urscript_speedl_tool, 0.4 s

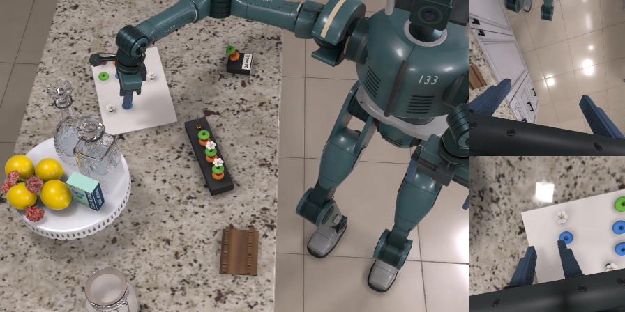R -285 1438 1170, -19 98 -6, -27 1 96, 35. L 410 1173 726, 0 100 0, 84 0 -54, 110. Base. Camera 1526, 0 83 56, 100 0 0

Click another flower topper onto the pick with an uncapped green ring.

speedl(in_tool([0.071, 0.075, 0.094, -0.03, -0.14, 0.20]), a=5) # right
rq_move(174) # right
speedl(in_tool([0.000, 0.000, 0.000, 0.00, 0.00, 0.00]), a=5) # left
rq_move(0) # left
set_base([0.000, 0.000, 0.000])
